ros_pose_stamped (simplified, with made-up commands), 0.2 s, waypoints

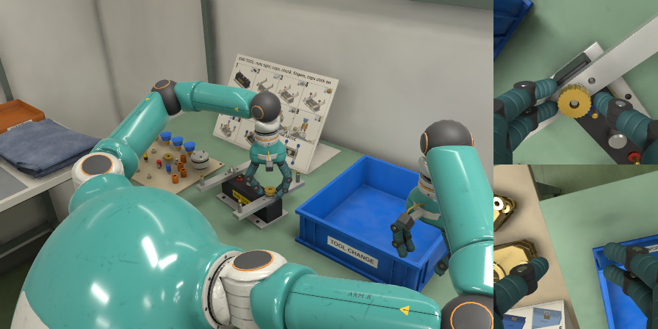R 368 -380 183, 0 0 -100, 15 99 0, 51, tips 0 -34 145, 12 34 147, -12 34 147. L 450 62 90, 2 -1 -100, -66 75 -2, 33, tips 0 25 145, 12 -25 147, -12 -24 146. Camera -286 -602 774, 60 61 -52, 69 -72 -4
right_pose: {position: {x: 0.3683, y: -0.3797, z: 0.1832}, orientation: {x: 0.074, y: 0.997, z: -0.002, w: 0.001}}
right_gripper: {position: 0.0506}
right_thumb: {thumb_x: 0.0000, thumb_y: -0.0340, thumb_z: 0.1452}
right_index: {index_x: 0.0115, index_y: 0.0336, index_z: 0.1466}
right_middle: {middle_x: -0.0115, middle_y: 0.0337, middle_z: 0.1465}
left_pose: {position: {x: 0.4501, y: 0.0624, z: 0.0902}, orientation: {x: -0.356, y: 0.935, z: -0.010, w: 0.006}}
left_gripper: {position: 0.0329}
left_thumb: {thumb_x: 0.0000, thumb_y: 0.0254, thumb_z: 0.1451}
left_index: {index_x: 0.0115, index_y: -0.0249, index_z: 0.1468}
left_middle: {middle_x: -0.0115, middle_y: -0.0242, middle_z: 0.1464}

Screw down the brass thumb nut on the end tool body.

right_thumb: {thumb_x: 0.0000, thumb_y: -0.0340, thumb_z: 0.1450}
right_index: {index_x: 0.0115, index_y: 0.0337, index_z: 0.1465}
right_middle: {middle_x: -0.0115, middle_y: 0.0341, middle_z: 0.1464}
left_pose: {position: {x: 0.4493, y: 0.0620, z: 0.0902}, orientation: {x: -0.527, y: 0.850, z: -0.008, w: 0.008}}
left_gripper: {position: 0.0339}
left_thumb: {thumb_x: 0.0000, thumb_y: 0.0264, thumb_z: 0.1451}
left_index: {index_x: 0.0115, index_y: -0.0252, index_z: 0.1467}
left_middle: {middle_x: -0.0115, middle_y: -0.0240, middle_z: 0.1462}
